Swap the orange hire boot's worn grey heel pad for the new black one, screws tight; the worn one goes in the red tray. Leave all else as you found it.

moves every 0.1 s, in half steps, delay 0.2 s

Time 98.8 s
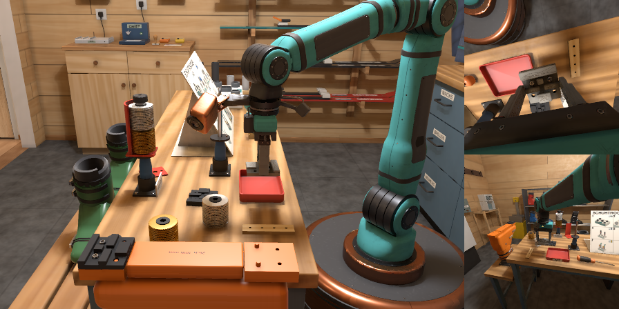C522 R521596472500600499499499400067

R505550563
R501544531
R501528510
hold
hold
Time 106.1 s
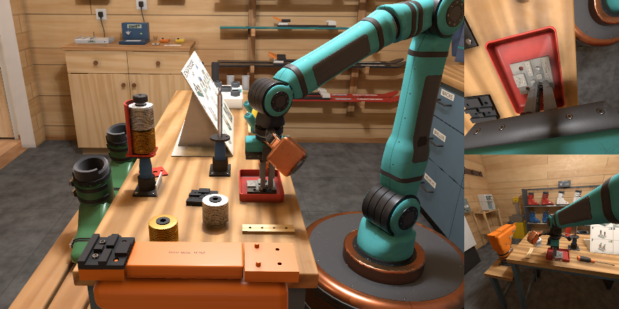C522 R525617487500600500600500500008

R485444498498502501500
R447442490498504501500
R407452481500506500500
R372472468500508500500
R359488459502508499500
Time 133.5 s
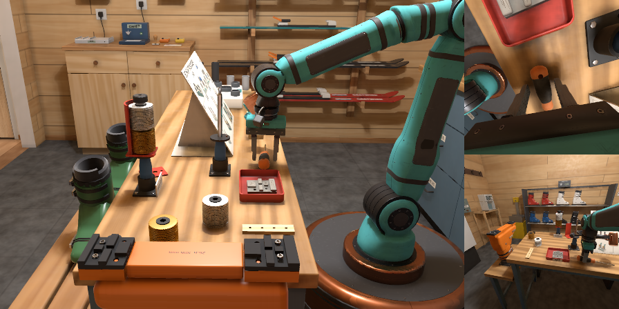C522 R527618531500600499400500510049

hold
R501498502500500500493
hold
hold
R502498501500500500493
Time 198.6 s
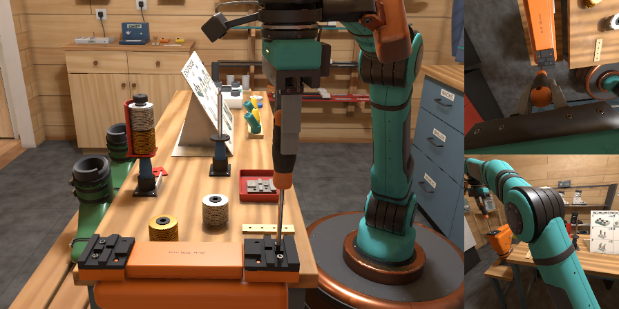C522 R519544368503600499487502599031

hold
R502504501502500499500
hold
hold
R502504499502546499500
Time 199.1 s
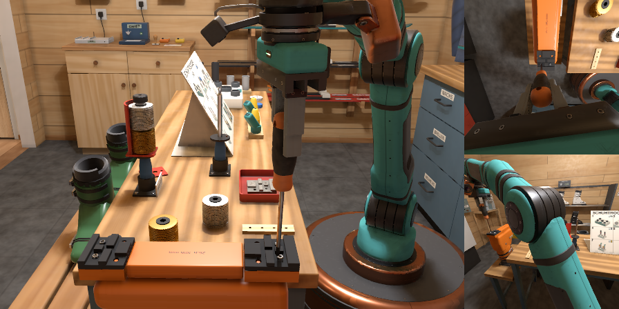C522 R519545369503600499479502598031

R502504499502592499500
R499506498502630499500
R499506498500638500500
R498506499498638501500
R498504499498638501500
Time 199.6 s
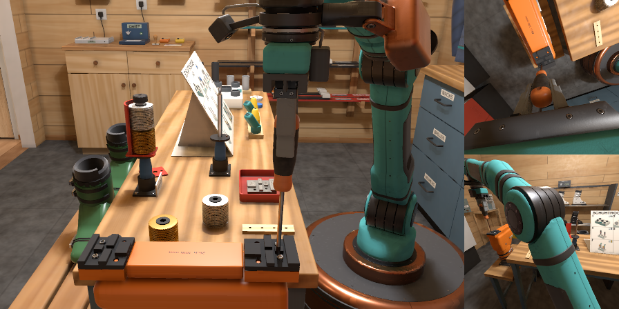C522 R519545368502600499531501595031

R498506499499638502500
R498506501499638502500
R498506501499638504500
R498506501499638504500
R496506501499638504500
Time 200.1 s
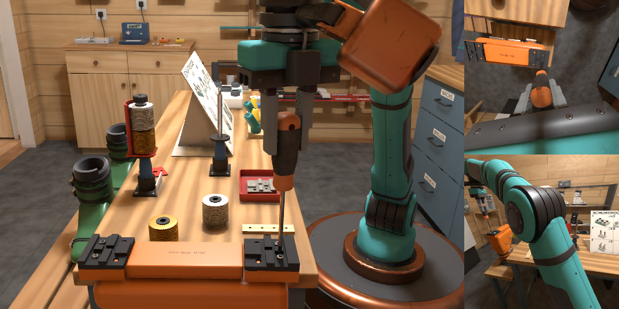C522 R518545368501600497597499523031

R496506501501638504500
R496506501499638504500
R496504501501638504500
R499504502502638506500
R499504502501638504500
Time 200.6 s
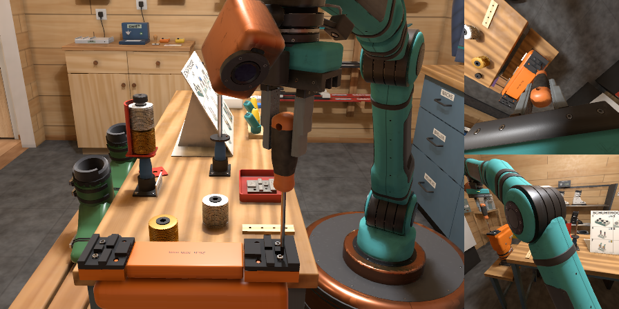C522 R518545368499600498570499428031

R501504504501638504500
R501504504501638504500
R501504504503638503500
R501504504503638503500
R501504504502638501500
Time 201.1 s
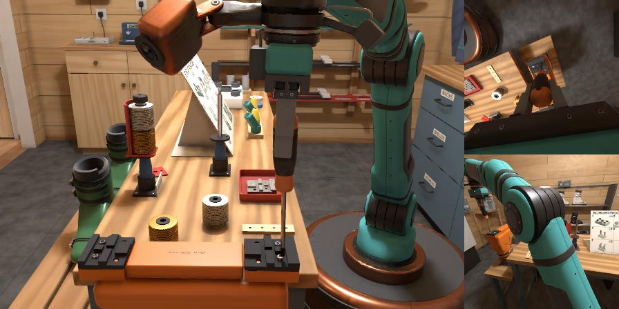C522 R518545369499600500474500403031

R501504504502638501500
R501504502502634501500
R501498502502598501500
R500492500503548503500
R500490500501476504500
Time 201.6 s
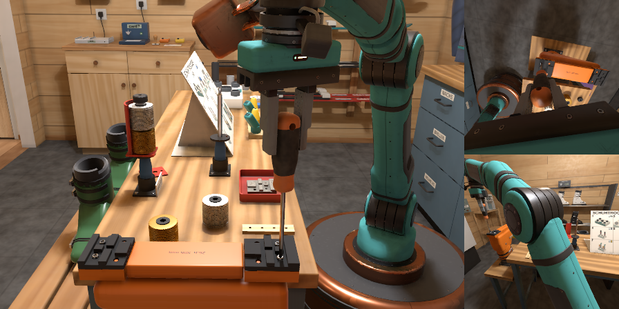C522 R518545369501600502404501471031

R501490502501418502500
R501492502500382500500
R499496502500370500500
R500496500500366500500
R502496499498366501500
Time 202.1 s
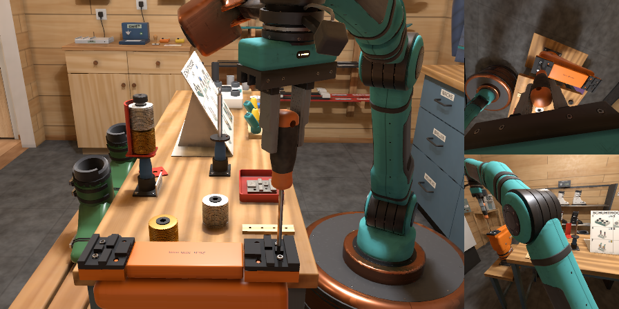C522 R518544369499600503421501439031

R504494499498366501500
R504496499498366501500
R504496499498364501500
R504498499498364501500
R504498499498366501500
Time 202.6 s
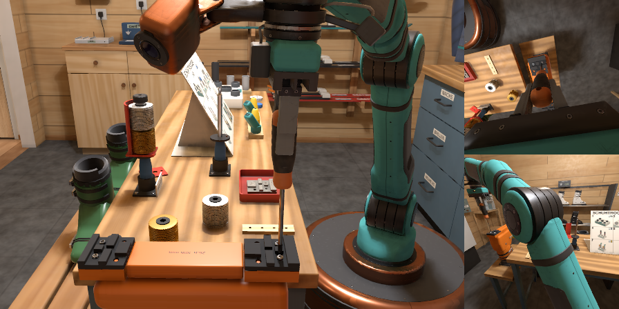C522 R517544368497600501511501401031

R504496501500366500500
R504496501500366500500
R504496501500366500500
R504496501499366498500
R504496501499366498500
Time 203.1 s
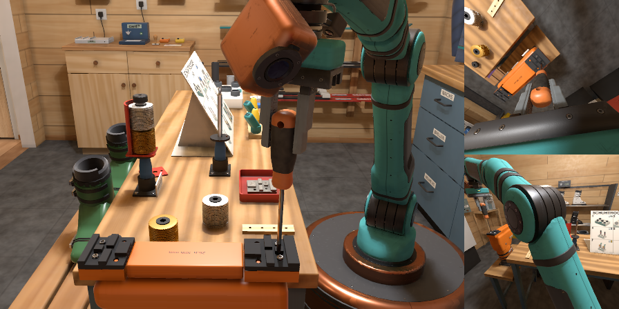C522 R518544368497600498590502457031

R505496503500366500500
R505496503500366500500
R503496503502366499500
R503496503502364499500
R503500503502364499500
